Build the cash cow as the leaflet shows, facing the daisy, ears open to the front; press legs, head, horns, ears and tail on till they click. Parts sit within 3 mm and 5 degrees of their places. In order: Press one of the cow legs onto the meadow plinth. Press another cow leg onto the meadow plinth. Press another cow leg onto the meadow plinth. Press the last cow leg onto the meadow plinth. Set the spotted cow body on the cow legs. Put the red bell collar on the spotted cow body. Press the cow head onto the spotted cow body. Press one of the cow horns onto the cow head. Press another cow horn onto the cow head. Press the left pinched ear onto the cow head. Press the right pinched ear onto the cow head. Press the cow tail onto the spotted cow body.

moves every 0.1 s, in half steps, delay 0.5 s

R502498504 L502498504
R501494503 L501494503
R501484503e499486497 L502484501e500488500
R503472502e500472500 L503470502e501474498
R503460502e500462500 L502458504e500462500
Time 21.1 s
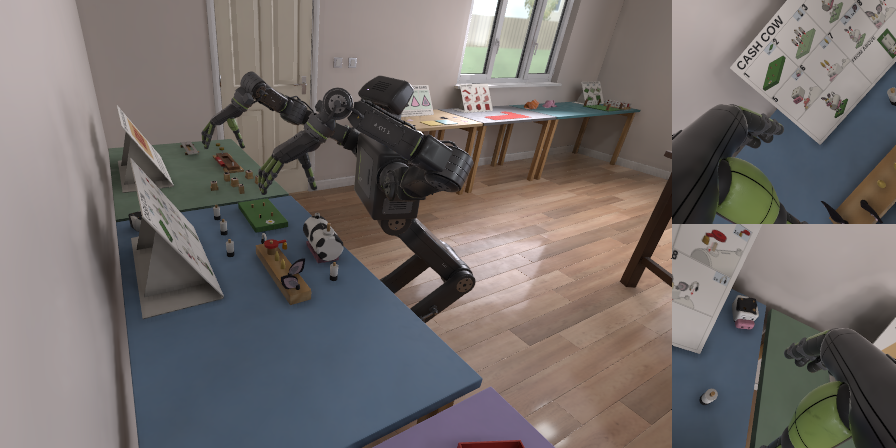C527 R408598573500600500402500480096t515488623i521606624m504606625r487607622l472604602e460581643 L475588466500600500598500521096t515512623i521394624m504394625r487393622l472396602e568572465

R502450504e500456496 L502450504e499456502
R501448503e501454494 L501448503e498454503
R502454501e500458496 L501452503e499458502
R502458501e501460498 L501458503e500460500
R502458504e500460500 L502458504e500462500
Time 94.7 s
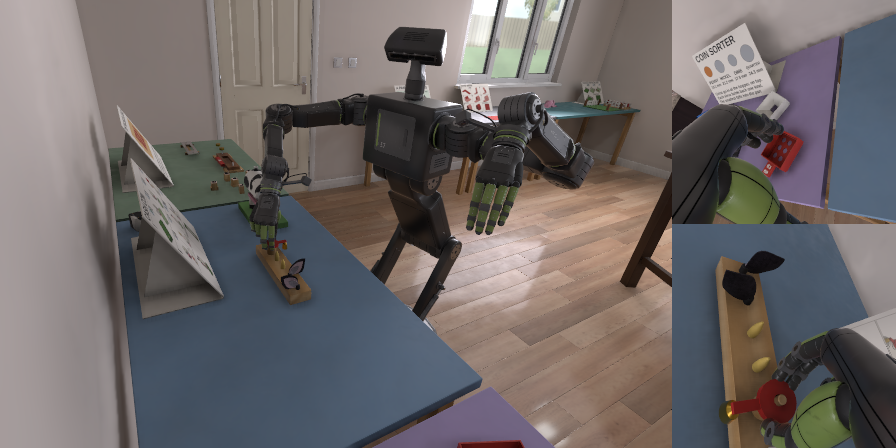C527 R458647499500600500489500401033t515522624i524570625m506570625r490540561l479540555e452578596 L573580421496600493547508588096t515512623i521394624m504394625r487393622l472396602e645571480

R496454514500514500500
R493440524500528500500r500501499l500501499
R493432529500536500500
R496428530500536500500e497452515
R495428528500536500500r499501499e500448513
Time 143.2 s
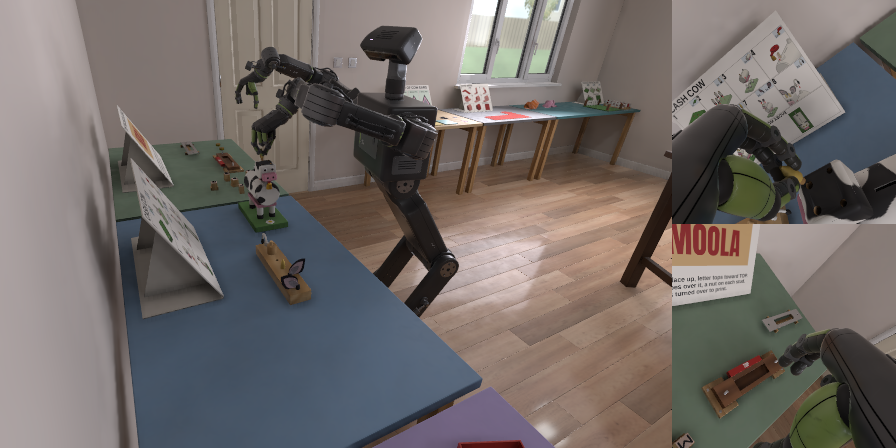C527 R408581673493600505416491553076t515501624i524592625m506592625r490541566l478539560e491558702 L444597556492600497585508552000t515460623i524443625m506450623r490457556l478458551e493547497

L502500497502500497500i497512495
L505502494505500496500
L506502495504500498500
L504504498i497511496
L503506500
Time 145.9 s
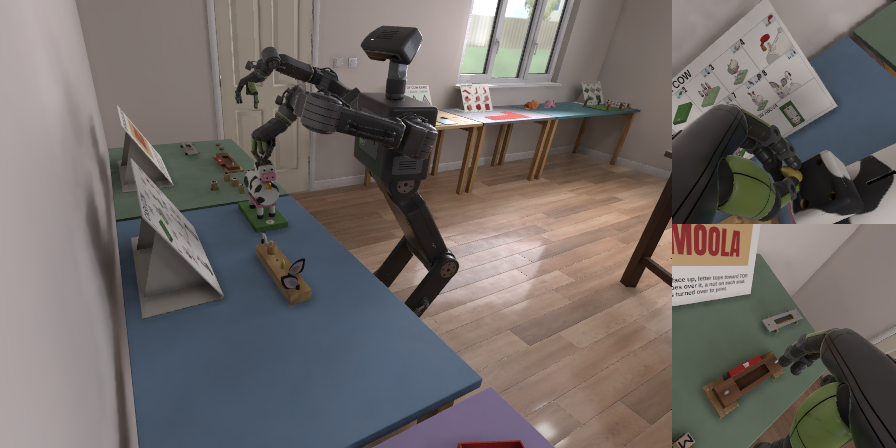C527 R408581673492600505416491553076t515501624i524592625m506592625r490541566l478539560e491558702 L444602556494600500585505552000t515461623i525442625m506450623r490457556l478458551e492551496

Li499494500m501480502r500502507l500502505
Li499500500m501494501
Li500502500m501502500r500500504l500500503
Lt500501500r500500502
L504498495m500503500r500500502l501500502
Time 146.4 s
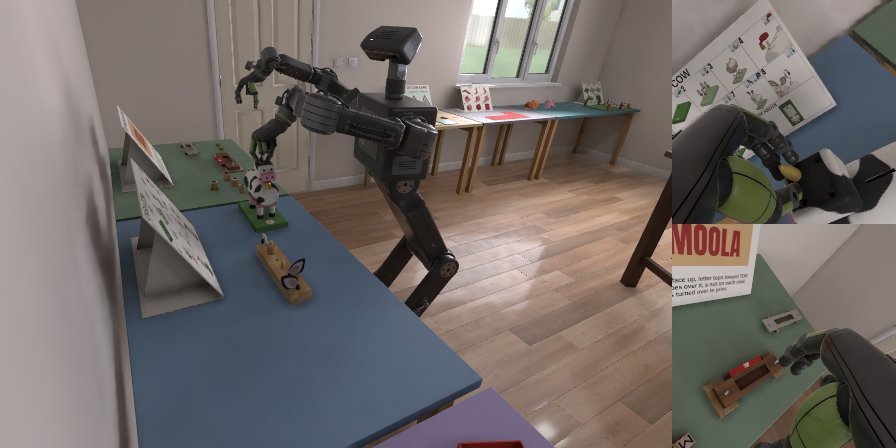C527 R408581673493600505416491553076t515501624i524592625m506592625r490541566l478539560e491558702 L444603556494600501585505552024t515472624i524432626m506435624r490459559l479460553e492551496

hold
L504498498r500500502l501500502
Ll500500501
Ll500500501
hold
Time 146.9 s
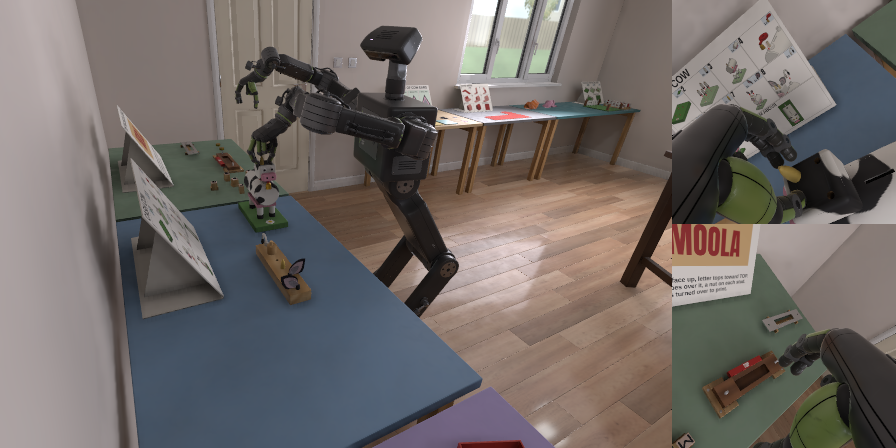C527 R408581673493600505416491553076t515501624i524592625m506592625r490541566l478539560e491558702 L444603556494600501585505552028t515475624i524432625m507431625r490459565l479461558e492551495

L503490500
L503478500
L503468500
L504466498
L510468477500506500500
L522472439498512499500e539486439
L531480410498516499500e557496413
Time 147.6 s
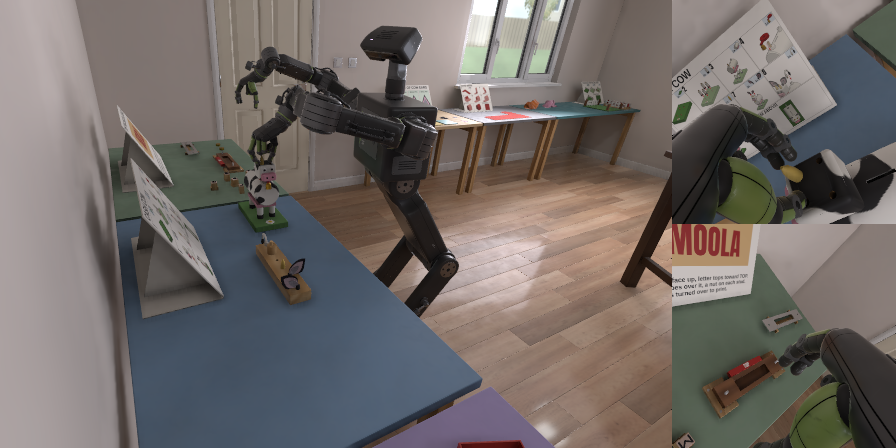C527 R408581673493600505416491553076t515501624i524592625m506592625r490541566l478539560e491558702 L444601556494600501585505552028t515475624i524432625m507432625r490459566l479461560e493550496

L533490402501520498500e569510404
L533496402501520498500
L533496404498520499500
L534496407498520499500
L534498407500518497500
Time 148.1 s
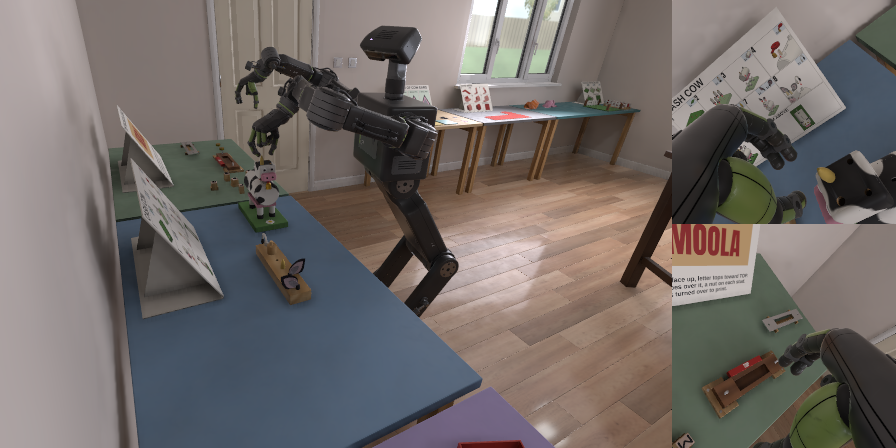C527 R408581673492600505416491553076t515501624i524592625m506592625r490541566l478539560e491558702 L449593542495600500590504543028t515475624i524432625m507432625r490459566l479461560e501547484

L533500404500518497500
L536500404498518499500e599526453
L535512406498518499500e602528460
L533530412500520497500
L527550422500520497500
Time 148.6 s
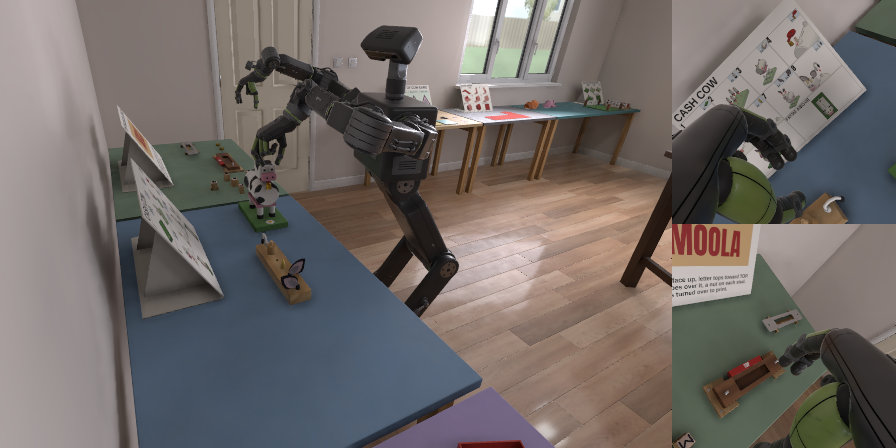C527 R408581673493600505416491553076t515501624i524592625m506592625r490541566l478539560e491558702 L456593518497600501596503528028t515475624i524432625m507432625r490459566l479461560e525554461

L521570437500518500500
L516584449498518499500
L512588459498520499500
L511592463498520499500
L515594464498518499500
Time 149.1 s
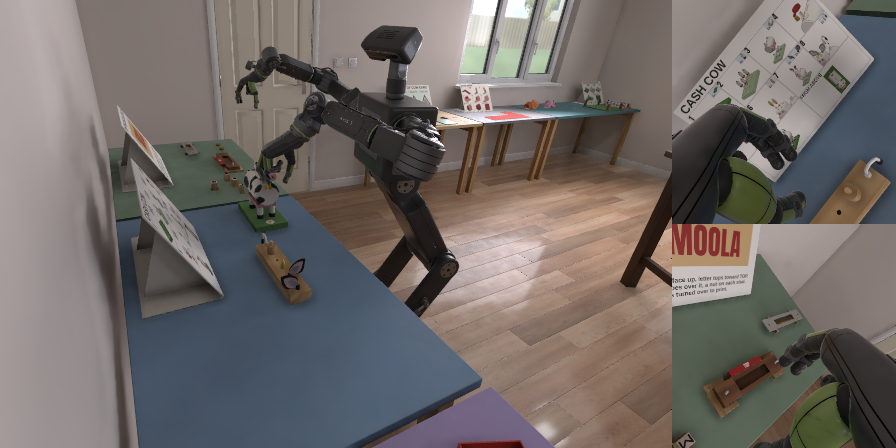C527 R408581672492600505416491553076t515501624i524592625m506592625r490541566l478539560e491558702 L465602492498600501600501508028t515475624i524432625m507432625r490459566l479461560e551564450

L516588469500516500500
L513576477499514502500
L508554486499508502500
L504524495
L503504500500500500500
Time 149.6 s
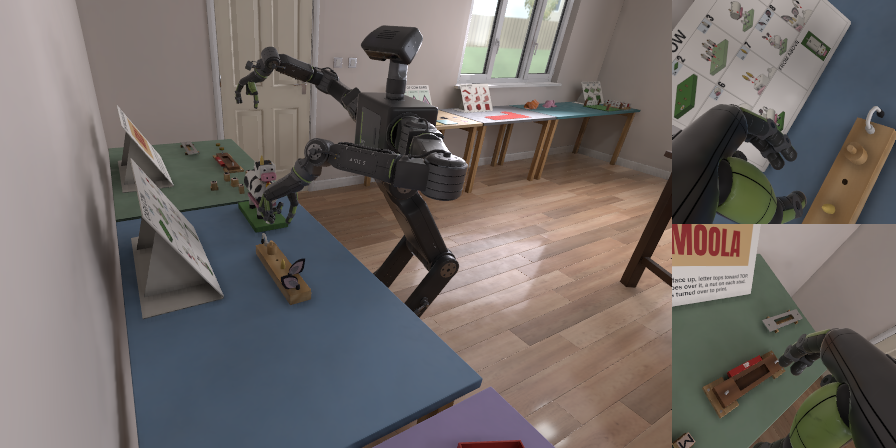C527 R408581672493600505416491553076t515501624i524592625m506592625r490541566l478539560e491558702 L468625482500600500600500491028t515475624i524432625m507432625r490459566l479461560e562573449

hold
hold
hold
hold
L500498503
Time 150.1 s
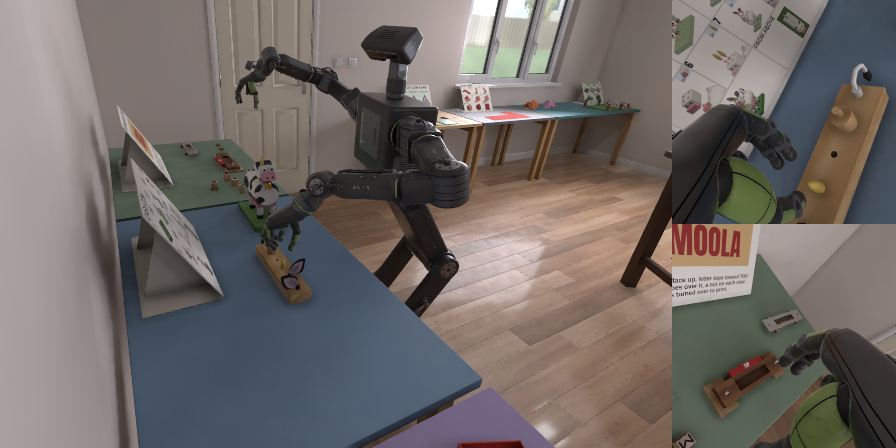C527 R408581672492600505416491553076t515501624i524592625m506592625r490541566l478539560e491558702 L470637479500600499599500484028t515475624i524432625m507432625r490459566l479461560e564575449

hold
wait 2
L501520498
L501542498e488500499
L501550498e487504500
L500546500
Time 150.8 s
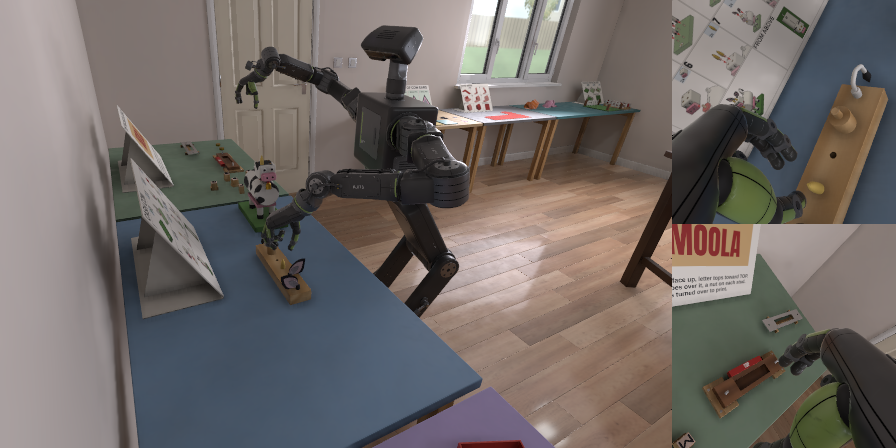C527 R408581672493600505416491553076t515501624i524592625m506592625r490541566l478539560e491558702 L469637479500600499599500484028t515475624i524432625m507432625r490459566l479461560e564575449

L502536501
L503524500
L503512500500500500500
hold
hold
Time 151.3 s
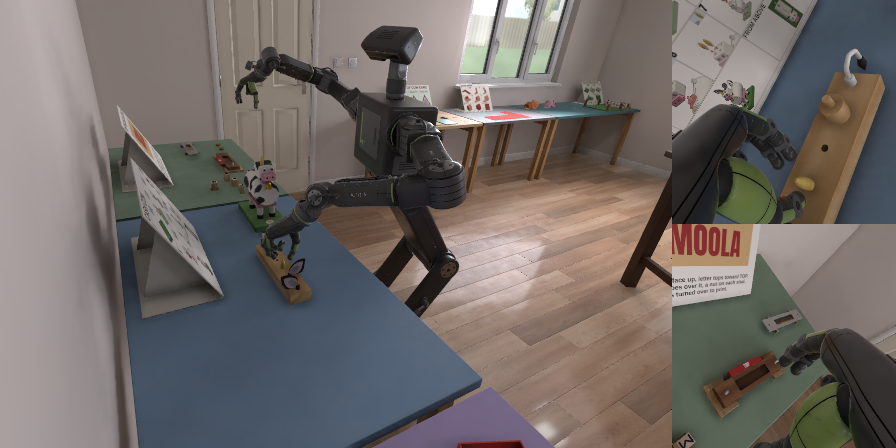C527 R408581672493600505416491553076t515501624i524592625m506592625r490541566l478539560e491558702 L469648479500600499599500484028t515475624i524432625m507432625r490459566l479461560e561577449

hold
Lt500496500i500505500m500505500
hold
Lt500496500i500506500m500505500
Lt500496500i500506500m500505500
Li500506500m500505500
Lt500497500i500506500m500505500
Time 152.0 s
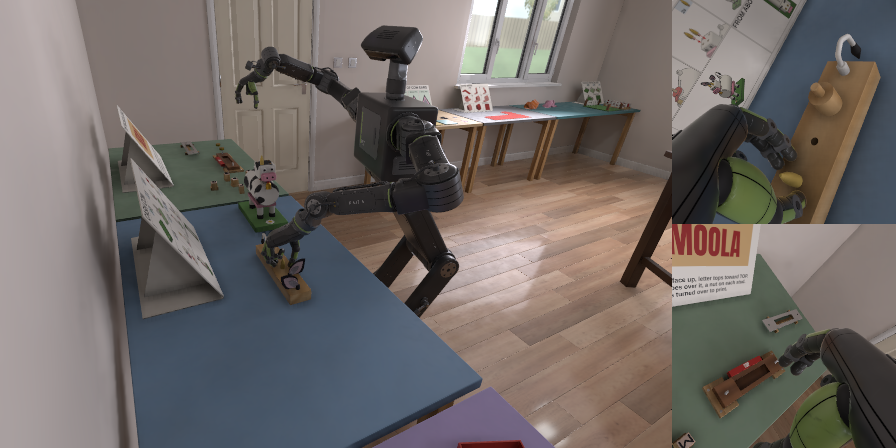C527 R408581672492600505416491553076t515501624i524592625m506592625r490541566l478539560e491558702 L469651479500600500599500484024t515473624i524434626m507434625r490459566l479461560e560578450

Lt500496500i500506500m500505500
Li500506500m500505500
Lt500496500i500506499m500505500
Lt500499500i499502499m500501500
Lt501493498i499503498m499503498r500500499l500500499
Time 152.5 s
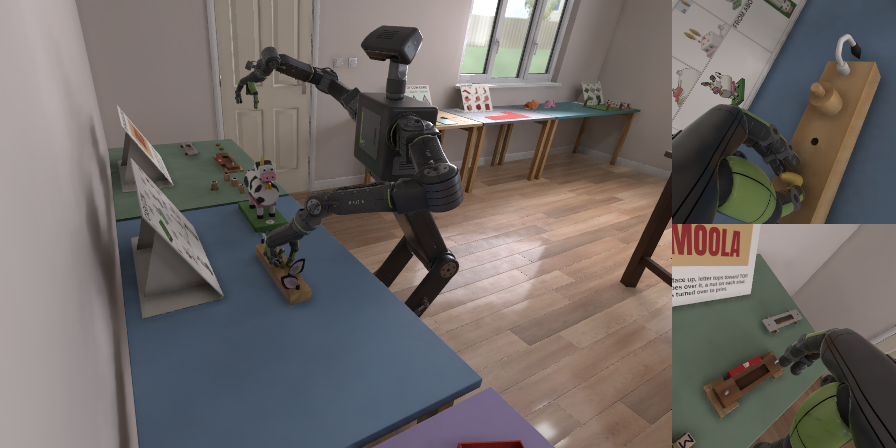C527 R408581672492600505416491553076t515501624i524592625m506592625r490541566l478539560e491558702 L469651479500600500599500484012t515468624i524442626m507441625r490459566l479461560e560578450

Lt501486495i498505497m499505496r500500497l501500497
Lt502482494i498508497m499507496
Lt502484494r500500497l501499497
Lm500508497r500500497l501500497
L501498498r500500497l500500498
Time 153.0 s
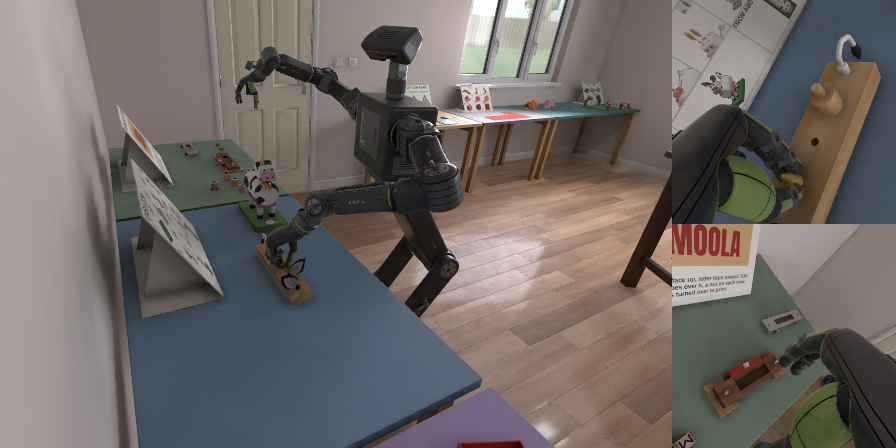C527 R408581672492600505416491553076t515501624i524592625m506592625r490541566l478539560e491558702 L469651479500600500599500484006t515466625i524447625m506445626r490459566l479461559e561578450

Lt501486495i498508497m500508496r500500497l500500498
hold
Lr500499497l500499498
L503496500
L503488500
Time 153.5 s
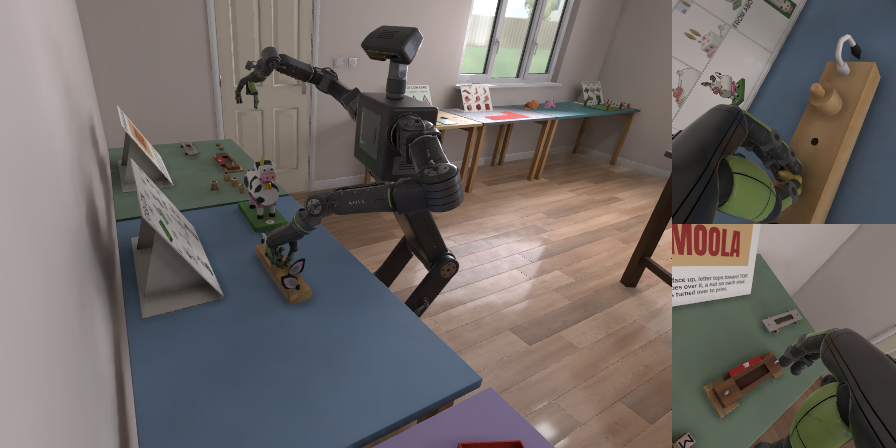C527 R408581672492600505416491553076t515501624i524592625m506592625r490541566l478539560e491558702 L469651479500600500599500484002t515463623i524448625m506445625r490460561l479461555e561578450

L503482500r500499498l500499499
L503478500
L502458507500504500500
L500426523502510501500r499499499l500499499
L497404530502512501500
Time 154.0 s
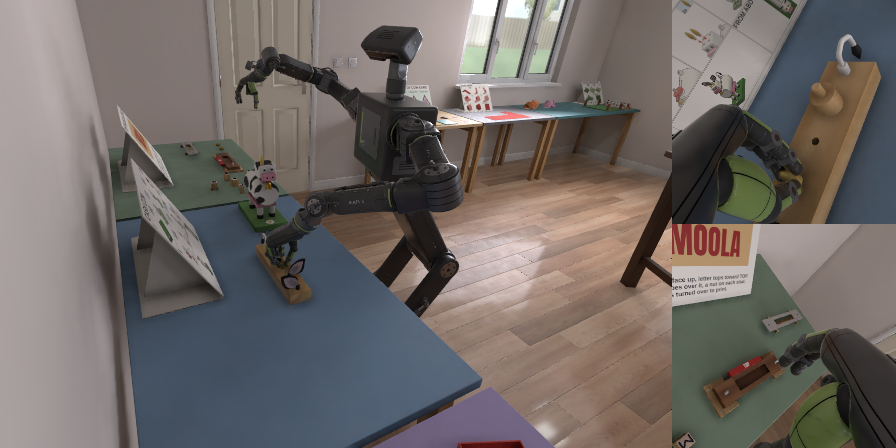C527 R408581672493600505416491553076t515501624i524592625m506592625r490541566l478539560e491558702 L469650479500600500599500484002t515464624i524448625m506445625r490459558l479460552e561577450

L493398532502512501500
L492398534502512501500
L492402534502514501500
L494402534502514501500e479472501
L494398534502512501500e476468502
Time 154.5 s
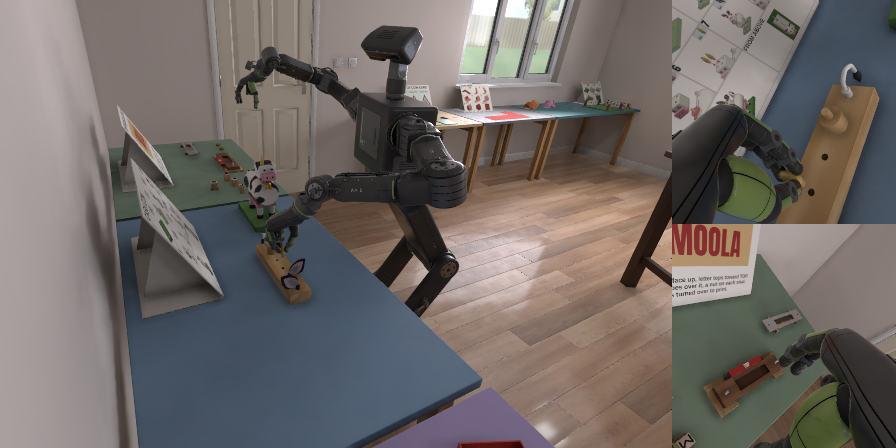C527 R408581672492600505416491553076t515501624i524592625m506592625r490541566l478539560e491558702 L468631483499600500597501478002t515464624i524448625m506445625r490457556l478458551e563574449

L492400539502512501500e468470503
L491408551503514500500e455472506
L485422565503514500500e444466510
L480446581502512501500
L478470594503512502500
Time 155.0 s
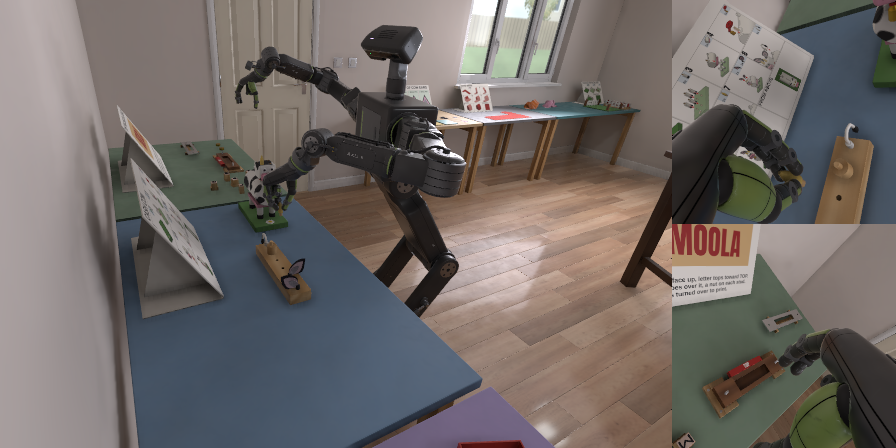C527 R408581672492600505416491553076t515501624i524592625m506592625r490541566l478539560e491558702 L466607492497600501594503467002t515463624i524448625m506445625r490457556l478458551e558567450

L476488600503514502500
L476496600502514501500
L477498598502512501500e423480534
L477500598503512502500e428478538
L478500597503512502500e430482542
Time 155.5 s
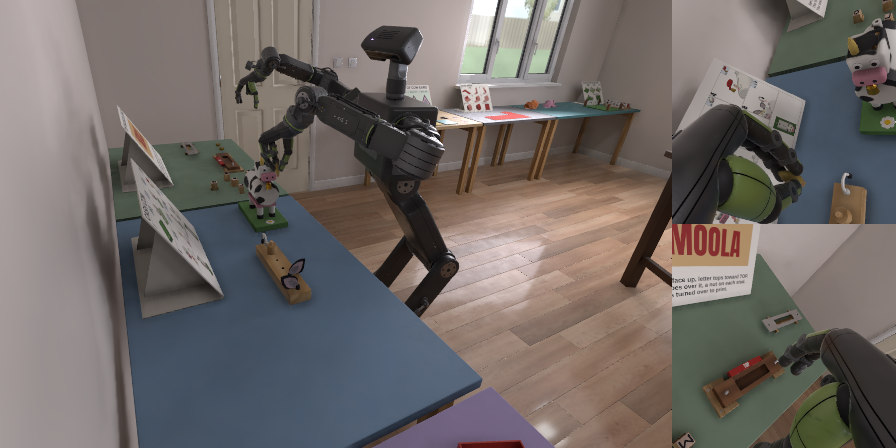C527 R408581672492600505416491553076t515501624i524592625m506592625r490541566l478539560e491558702 L461589512497600504589504456002t515463624i524448625m506445625r490457556l478458551e542560453

L480500598503512502500e428488548
L480502598503512502500e430492552
L483516581503512502500e442500546
L491540548502508501500
L500542520502504501500
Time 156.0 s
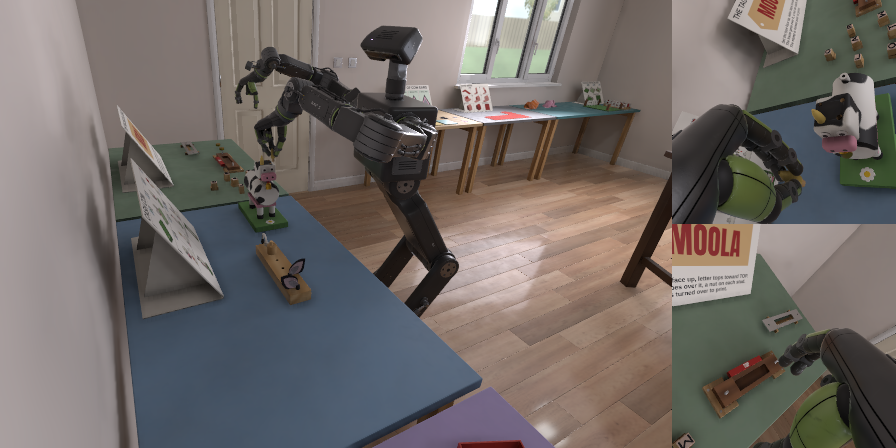C527 R408581673493600505416491553076t515501624i524592625m506592625r490541566l478539560e491558702 L453589543497600506583506444002t515463624i524448625m506445625r490457556l478458551e521554463

L505520504t500486495i498506497m499509495
L502502497
hold
L503498500
L500502503498500503500
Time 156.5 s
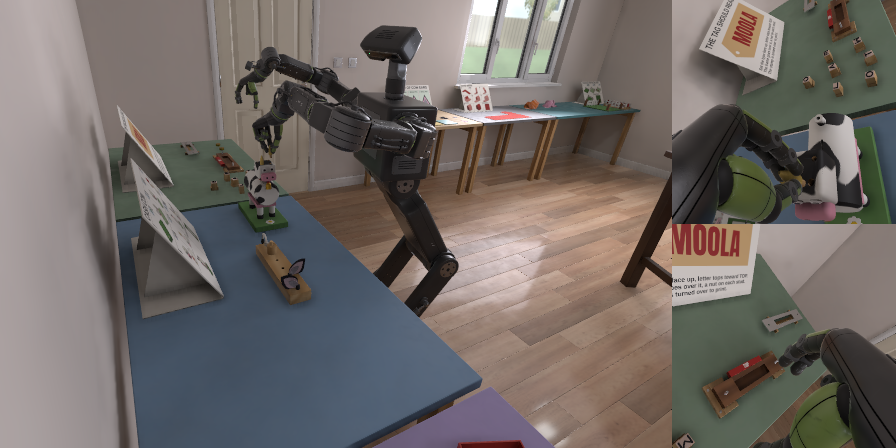C527 R408581673493600505416491553076t515501624i524592625m506592625r490541566l478539560e491558702 L450596558497600507578507438002t515463624i524448625m506445625r490457556l478458551e508555472

L499508507494500511500
L499510507494500511500
L502508504
L503506500499500502500
L503506500
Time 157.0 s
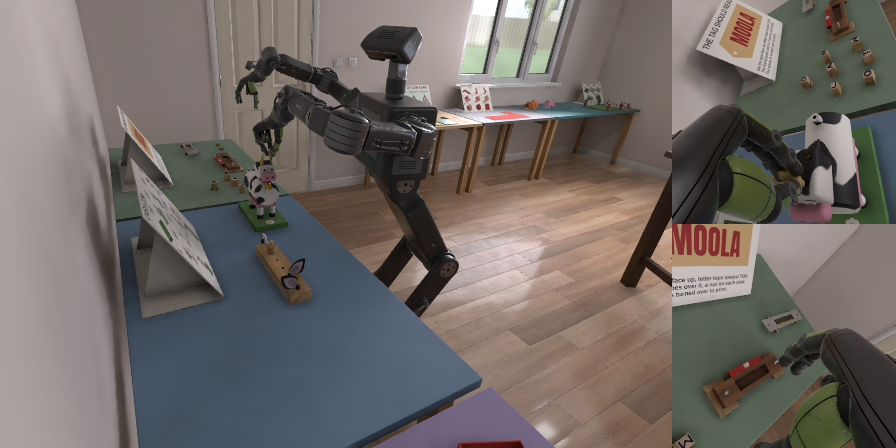C527 R408581673492600505416491553076t515501624i524592625m506592625r490541566l478539560e491558702 L449597558496600507578508438001t515463623i524449624m505445625r490457556l478458551e508556473

L503506500
Li498504499m500509495
hold
hold
L501498498
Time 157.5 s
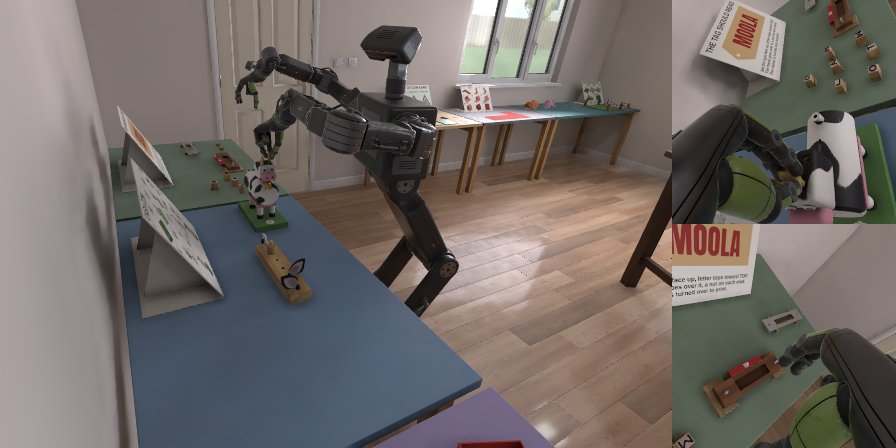C527 R408581673493600505416491553076t515501624i524592625m506592625r490541566l478539560e491558702 L449599560490599504577510437001t515463623i524450624m505445625r490457556l478458551e507556474

L503494500
L505494496502500501500
L508498496
L506500495502500501500
L505502496
L504506498
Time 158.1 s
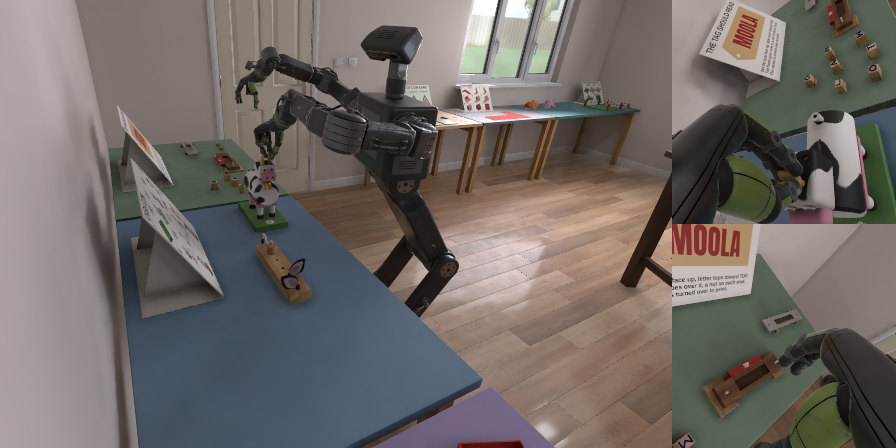C527 R408581673493600505416491553076t515501624i524592625m506592625r490541566l478539560e491558702 L449599560491599504577510437001t515463623i523449625m505445625r490457556l478458551e506556474

L503508500
hold
hold
hold
hold
